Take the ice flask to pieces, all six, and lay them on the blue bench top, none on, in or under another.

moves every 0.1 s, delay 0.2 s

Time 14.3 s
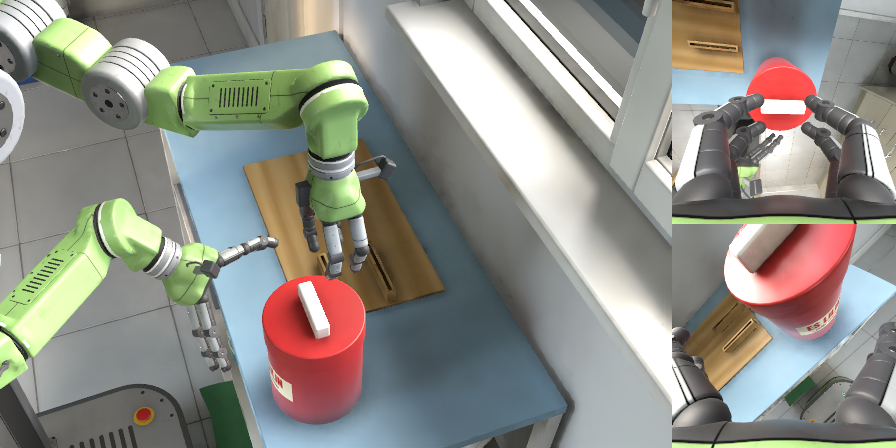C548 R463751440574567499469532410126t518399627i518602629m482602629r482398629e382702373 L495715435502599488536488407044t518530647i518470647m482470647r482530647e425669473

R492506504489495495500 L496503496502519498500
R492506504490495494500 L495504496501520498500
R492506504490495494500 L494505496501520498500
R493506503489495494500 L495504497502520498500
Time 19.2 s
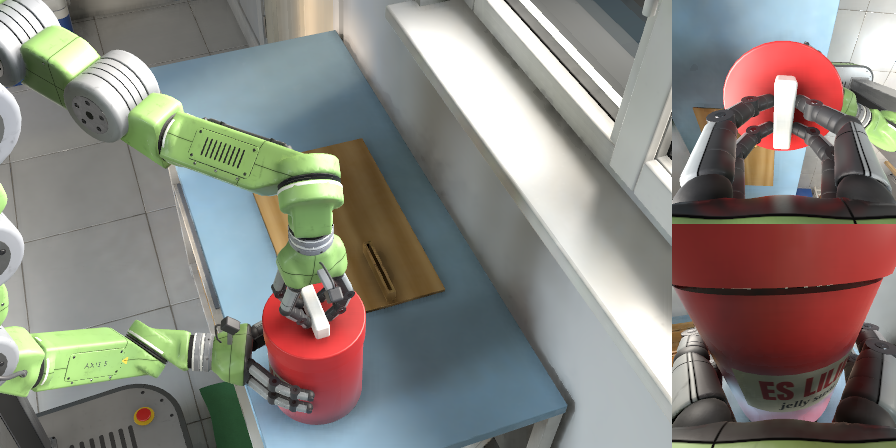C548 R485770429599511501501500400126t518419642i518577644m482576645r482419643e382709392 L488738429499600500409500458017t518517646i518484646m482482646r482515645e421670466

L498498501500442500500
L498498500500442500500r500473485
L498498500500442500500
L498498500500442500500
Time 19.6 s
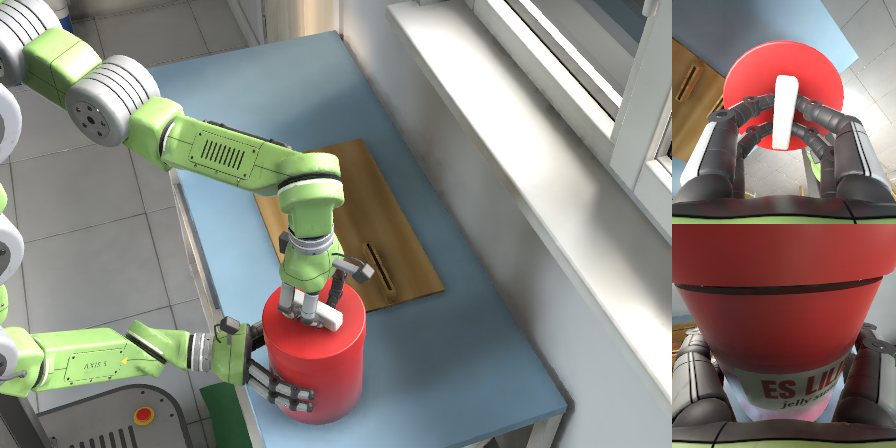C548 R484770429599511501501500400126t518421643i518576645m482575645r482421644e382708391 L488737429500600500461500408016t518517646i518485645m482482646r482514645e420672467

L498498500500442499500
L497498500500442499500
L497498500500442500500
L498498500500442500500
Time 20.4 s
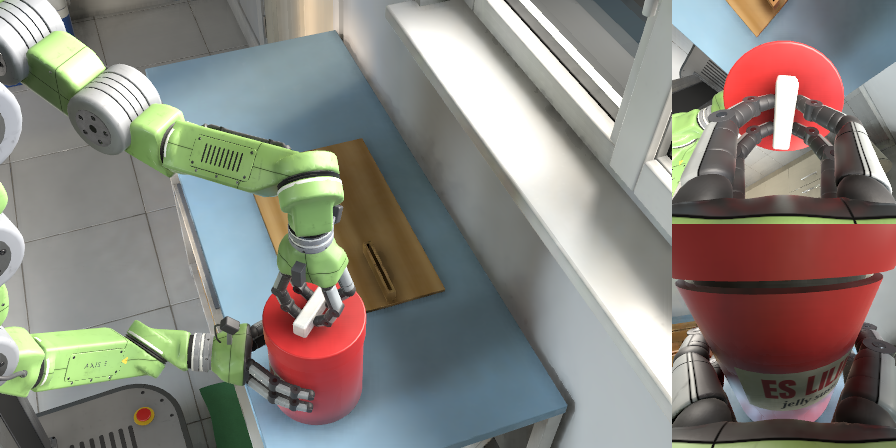C548 R484770429599511501501500400126t518421643i518576645m482575645r482422644e382708391 L488737429500600500595500469016t518517646i518485645m482483646r482514645e420676467

L498498499500446500500
L498498499500453500500
L498498500500471500500
L498498500500488500500
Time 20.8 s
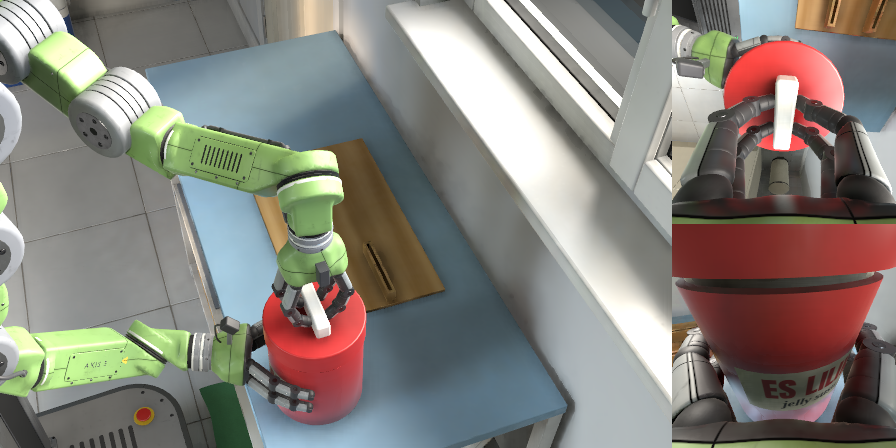C548 R484770429599511501501500400126t518421643i518576645m482575645r482422644e382708391 L488737429500600500588500548016t518517646i518485645m482483646r482515645e420677467

hold
hold
Lt500482492i500523490m500526488r500478490
L498498499500502500500t500494498i500508497m500509497r500492497
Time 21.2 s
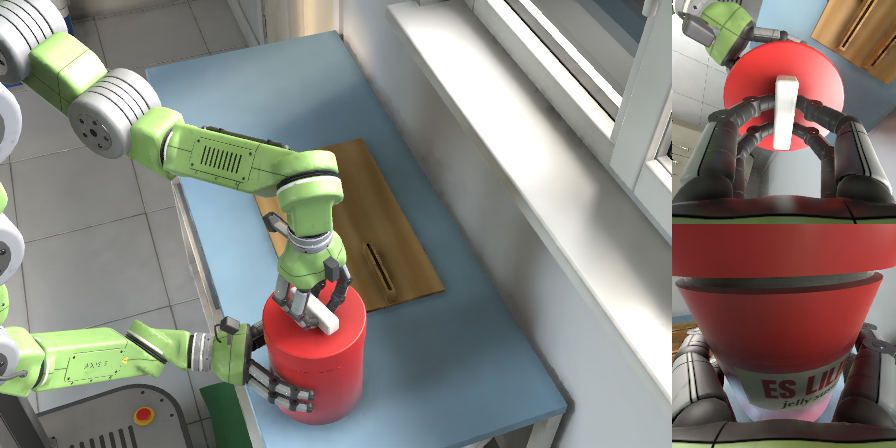C548 R484770429599511501501500400126t518421643i518576645m482575645r482422644e382708391 L488737429500600500572500569016t518517646i518485645m482483646r482515645e420677467

Rt500523506i500456507m500456506r500543508 L498497499t500501500i500499500m500499500r500501500
L499495500t500501500i500499500
L499486500500505500500t500501500i500498500m500498500r500501500
L499478500500510500500t500501500i500498500m500498500r500501500
L499481500500515500500t500505500i500494500m500494500r500505500
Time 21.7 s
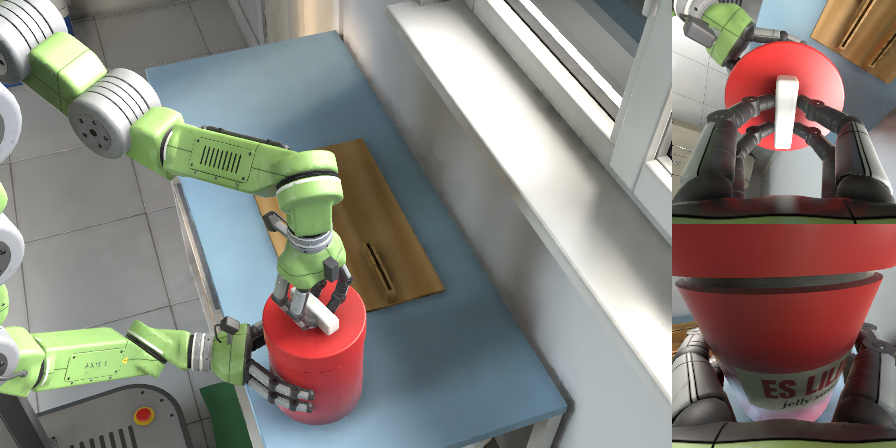C548 R484770429599511501501500400126t518421643i518576645m482575645r482422644e382709391 L488736429500600500573500568020t518519646i518483646m482482646r482518646e420677467

L498490501500521500500t500510500i500489500m500490500r500511500
L498496501500534500500i500490500m500491500
L499498501500547500500i500493500
L499499501500554500500m500497500
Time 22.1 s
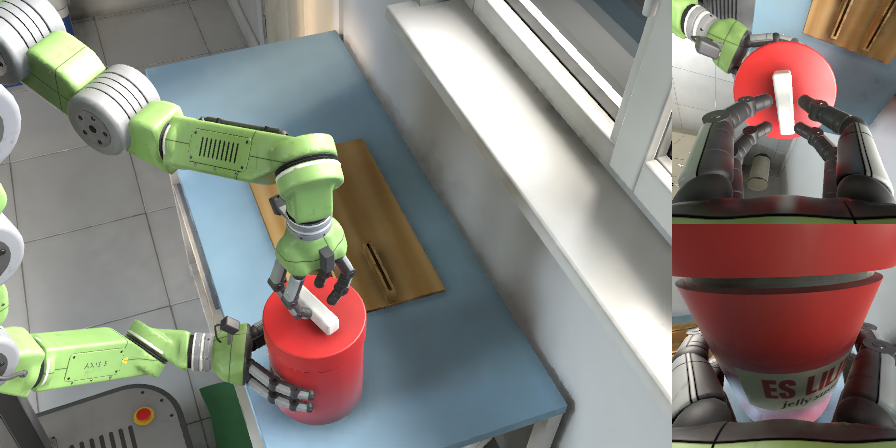C548 R484770429599511501501500400126t518421643i518576645m482575645r482422644e382709392 L488730429500600500585500552031t518524646i518478646m482476646r482523646e420675466

L499499501500556500500t500501500
L499499501500556500500
L499499501500556500500
L498500501500556500500
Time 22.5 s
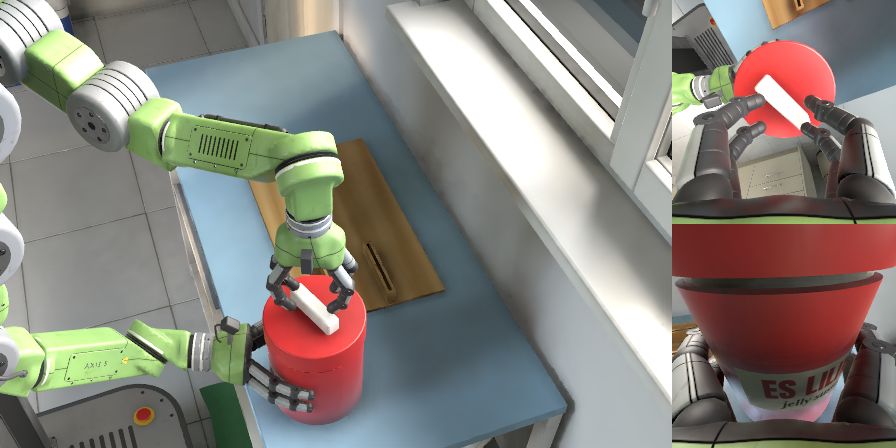C548 R484770429599511501501500400126t518421643i518576645m482575645r482422644e382709391 L488729429500600500598500482043t518529646i518471646m482471646r482529646e420674467

L498500501500556500500
L499499500500556500500
L499499500500556500500
L499499501500555500500
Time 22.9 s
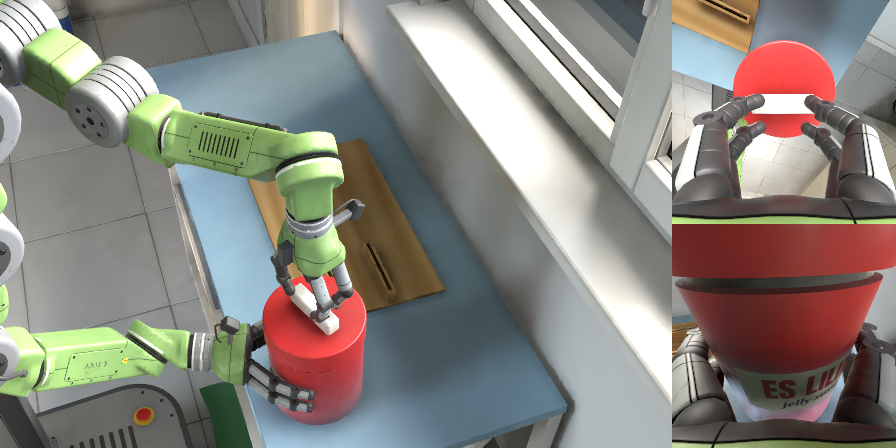C548 R484770429599511501501500400126t518421643i518576645m482575645r482422644e382709391 L488730429500600500556500417043t518530646i518471646m482470646r482529646e420672467

L498499501499555500500
L499499501499556500500
L499501501500554500500
L499510501500542500500
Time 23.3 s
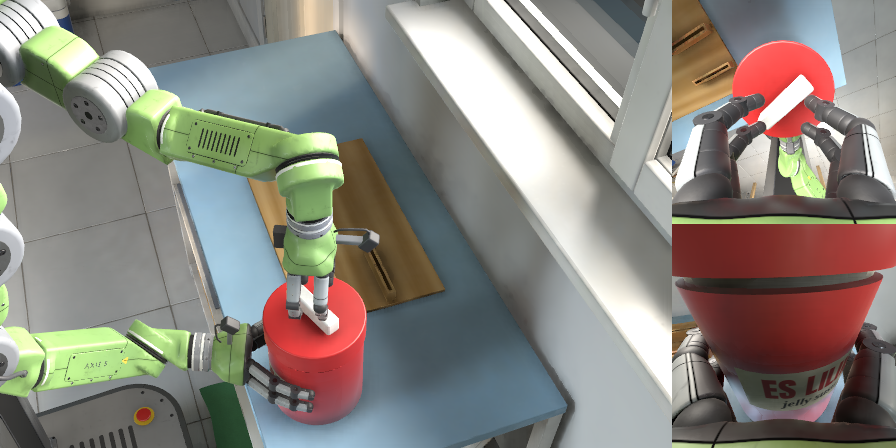C548 R485770429599511501501500400126t518421643i518576645m482575645r482422644e382709391 L488729429500600500479500402043t518530646i518471646m482470646r482529646e420669467

L499518500500528500500
L499515501500513500500
hold
hold
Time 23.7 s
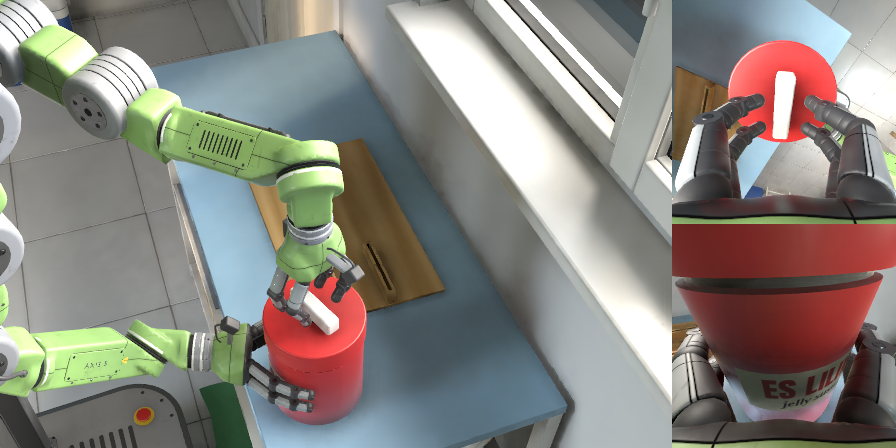C548 R485770429599511501501500400126t518421643i518576645m482575645r482422644e382709392 L488734429499600500427500432043t518530646i518471646m482470646r482529646e421669466

L498499501
Lt500498500i500502500m500502500r500498500
L499502501t500492500i500508500m500508500r500493500
L499505501t500488500i500511500m500512500r500489500
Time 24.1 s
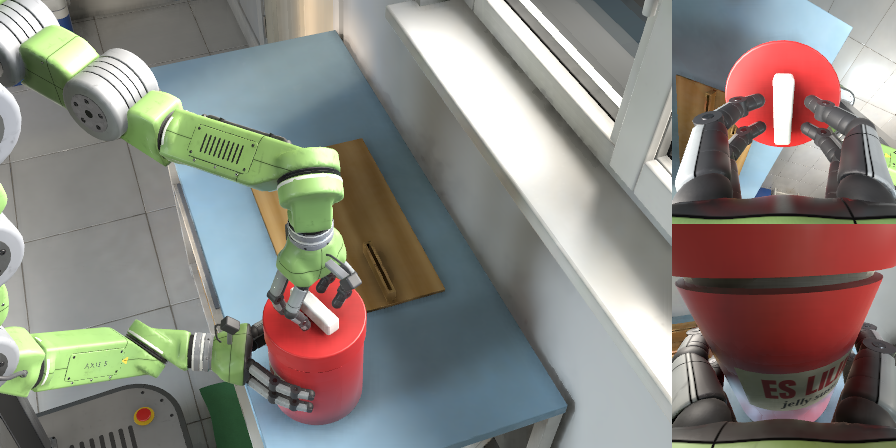C548 R485770429599511501501500400126t518421643i518576645m482575645r482422644e382709391 L488735429500600500424500434043t518530646i518471646m482470646r482529646e421669466

L499504501500499500500t500488500i500511500m500511500r500489500
L498501500500494500500t500488500i500511500m500512500r500489500
L498500500500480499500t500495500i500506500m500505500r500491500
L498500501500465499500t500501500i500499500m500499500r500496501
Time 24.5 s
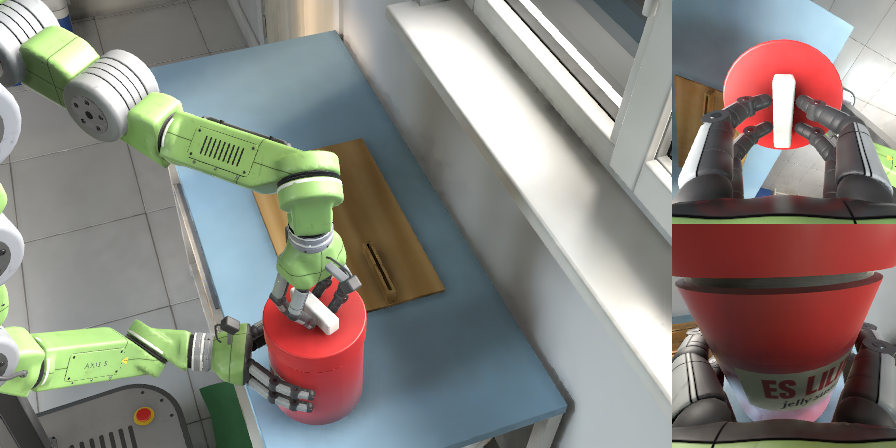C548 R485770429599511501501500400126t518421643i518576645m482575645r482422644e382709391 L488737429500600500425500434023t518519646i518480646m482480646r482520646e421669466

L498500501500452500500t500493497i500509497m500510496r500494498
L499500501500445500500t500483492i500522490m500525489r500482491
L499500501500443500500t500474488i500532483m500537481r500472484
L498499501500442500500t500474487i500534481m500537480r500469482
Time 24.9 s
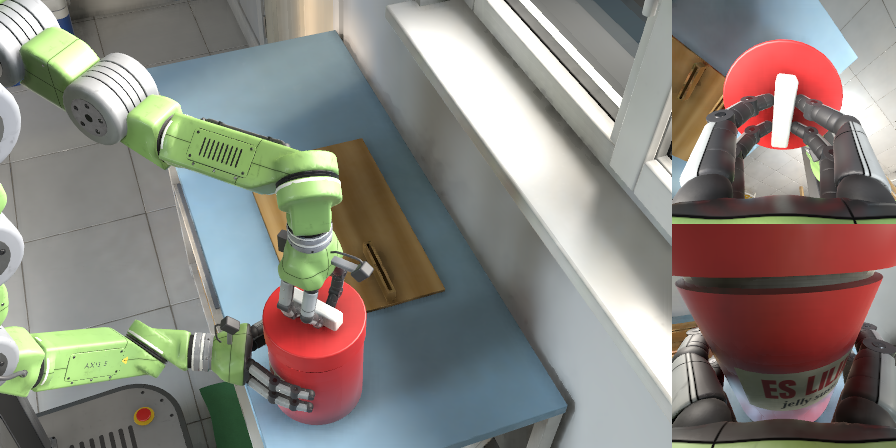C548 R484770429599511501501500400126t518421643i518576645m482575645r482422644e382709392 L488736429500600500460500408019t518517647i518482647m482480647r482515647e420671467

L498499501500442500500
L498499501500442500500
L498499501500442500500
L498499501500442500500i500533482r500469482
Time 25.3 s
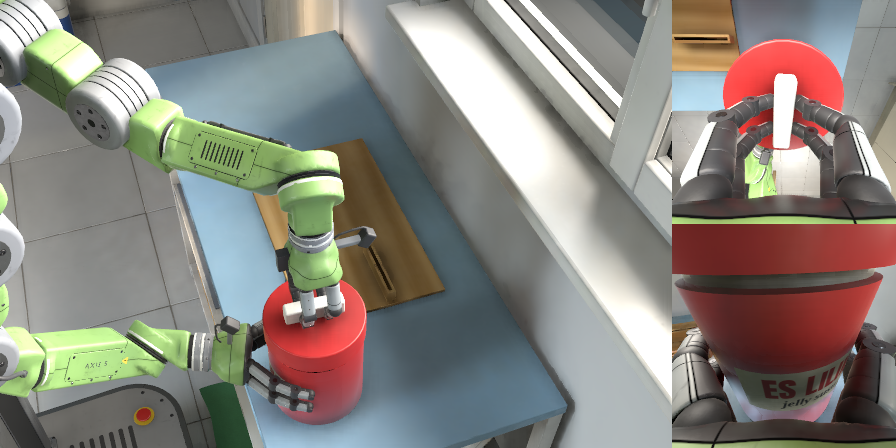C548 R485770429599511501501500400126t518421643i518576645m482575645r482422644e382709391 L488737429500600500540500409016t518516646i518484646m482482646r482514646e420673467

L498499500500443500500
L497499500500442500500
L497499500500442500500
L497499500500443500500
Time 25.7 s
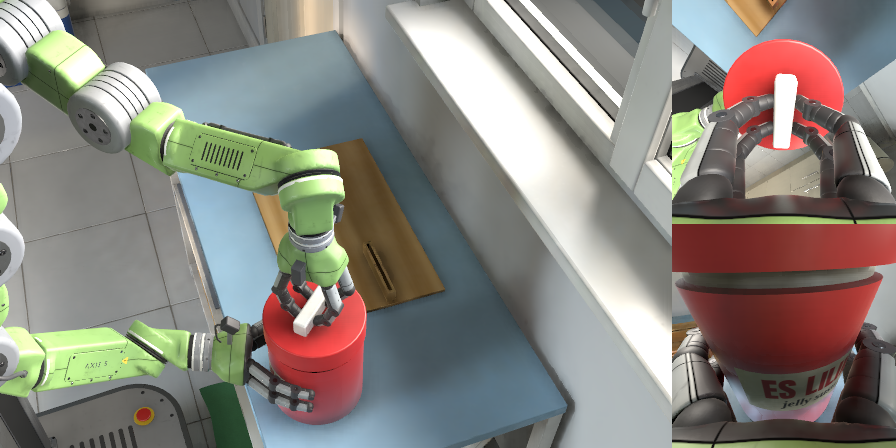C548 R484770429599511501501500400126t518421643i518576645m482575645r482422644e382708391 L488736429500600500595500468016t518516646i518484646m482483646r482514646e420675467

L497499500500446500500
L497499500500453500500
L497499500500470501500
hold
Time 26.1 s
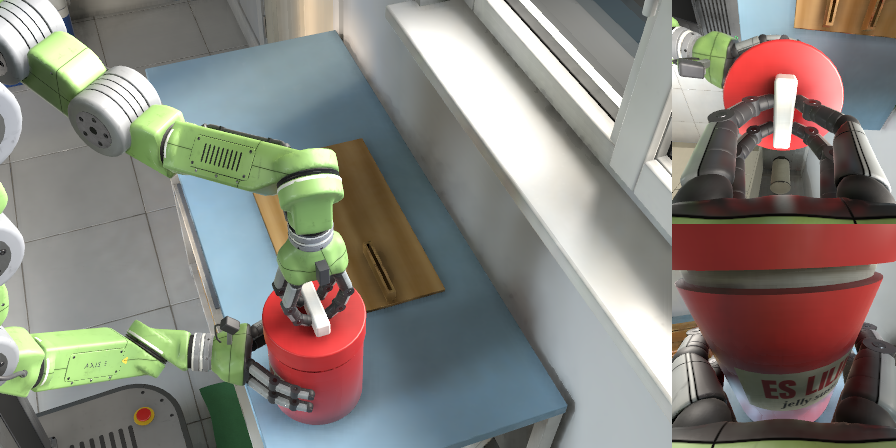C548 R484770429599511501501500400126t518421643i518576645m482575645r482422644e382708391 L488736429501600500589500546016t518516646i518484646m482483646r482514646e420677467

hold
hold
L498499501500500500500
hold
hold
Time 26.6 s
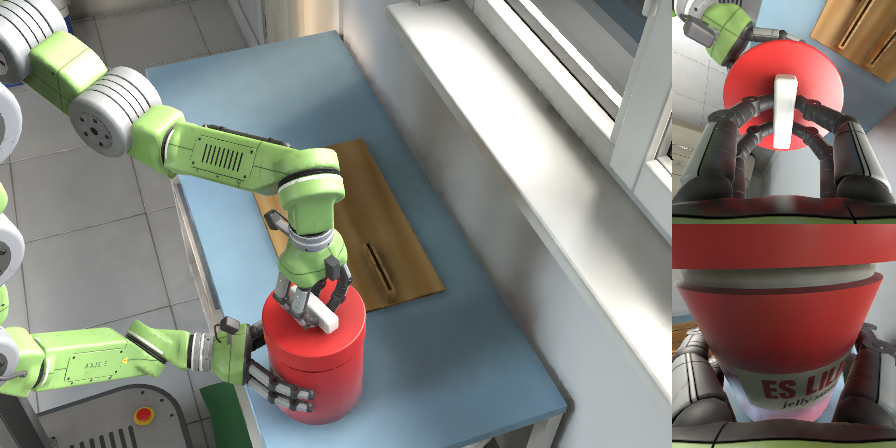C548 R484770429599511501501500400126t518421643i518576645m482575645r482422644e382708391 L488736429500600500573500568016t518516646i518484646m482483646r482514646e420677467

hold
Rt500522506i500456507m500455506r500542508 L498499500500501500500t500484493i500521491m500523490r500480490
L498499499500502500500t500497499i500504499m500504499r500496499
L498498499t500501500i500499500m500499500r500501500
L498496499500502500500t500501500i500499500m500498500
L498487499500505500500t500501500i500498500m500498500r500501500
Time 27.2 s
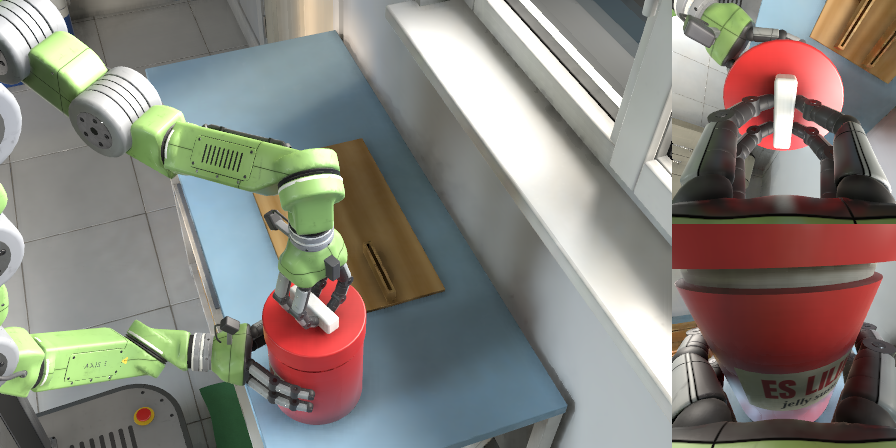C548 R484770429599511501501500400126t518421643i518576645m482575645r482421644e382708391 L488736429500600500573500568017t518516647i518484646m482483647r482515646e421676467

L498479500500509500500t500501500i500498500m500497500
L499480500500515500500t500507499i500493500m500493500r500506499
L499489501500521500500t500512499i500489500m500489500r500512499
L499495501500534500500t500509500m500492500r500511500
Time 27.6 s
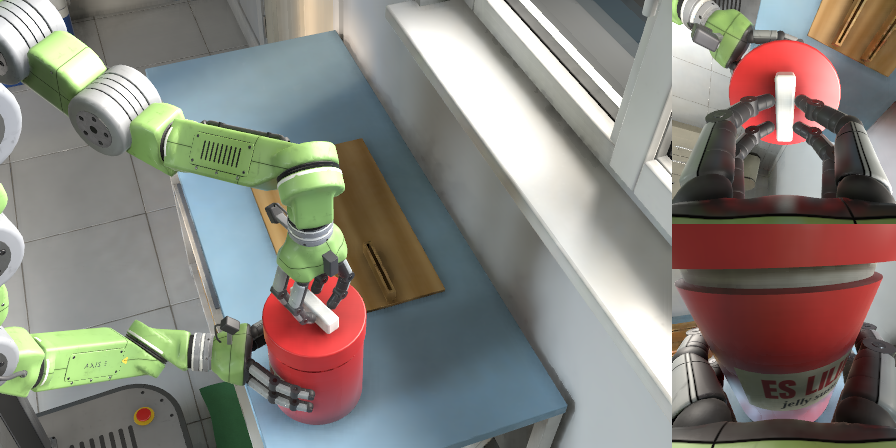C548 R484770429599511501501500400126t518421643i518576645m482575645r482421644e382708391 L488732429500600500578500563022t518519647i518482646m482480647r482519647e421675466

L499498501500547500500m500495500
L499499501500554500500i500497500
L499499501500556500500
L499499501500556500500
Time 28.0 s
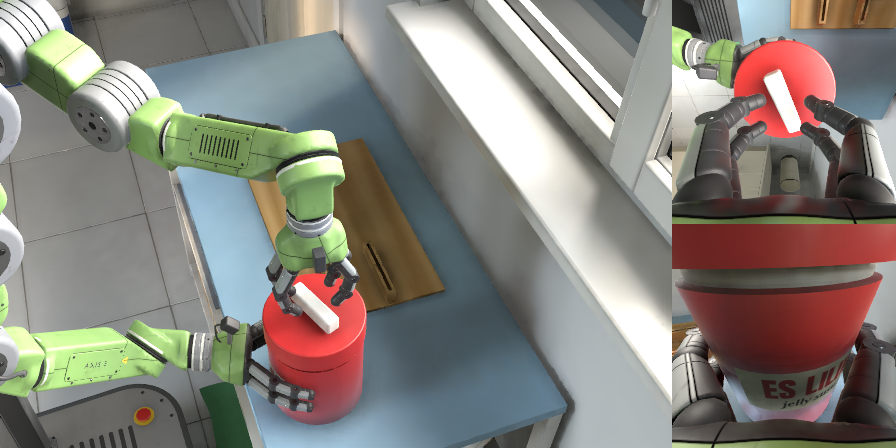C548 R484770429599511501501500400126t518421643i518576645m482575645r482421644e382709391 L488729429500600500598500521042t518530647i518471646m482471647r482529646e421674466

L498500501500556500500
L498500500499556500500
L499499500499556500500
L499498501500556500500
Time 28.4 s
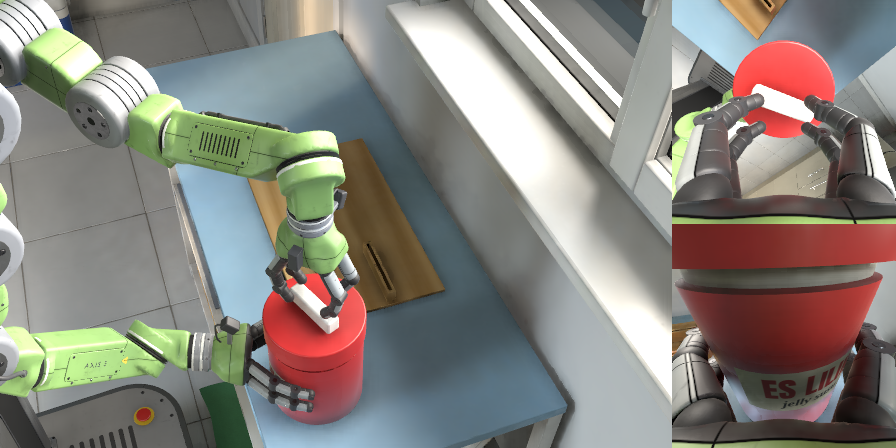C548 R484770429599511501501500400126t518421643i518576645m482575645r482421644e382709391 L488729429500600500583500444044t518530647i518470646m482470647r482530646e421672466

L499499501500556500500
L498500501500556500500
L499499501500556500500
L499499501499556500500
